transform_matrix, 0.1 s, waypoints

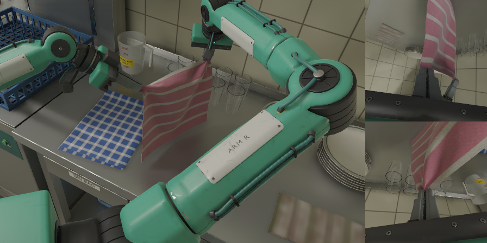R 606 -602 304, 39 -13 -91, 33 94 0, 2. L 505 -365 305, -14 -80 -58, 98 -18 1, 3. Camera -153 -229 831, 66 -28 -69, -31 -95 9
right matrix: -0.860 0.327 0.392 0.606 0.299 0.945 -0.132 -0.602 -0.414 0.004 -0.910 0.304; gripper: 0.002
left matrix: 0.110 0.984 -0.143 0.505 0.567 -0.180 -0.804 -0.365 -0.816 0.008 -0.577 0.305; gripper: 0.003

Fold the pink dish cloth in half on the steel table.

right matrix: -0.859 0.328 0.392 0.605 0.300 0.945 -0.133 -0.601 -0.414 0.004 -0.910 0.304; gripper: 0.004
left matrix: 0.107 0.985 -0.136 0.504 0.567 -0.172 -0.805 -0.365 -0.817 0.009 -0.577 0.305; gripper: 0.004
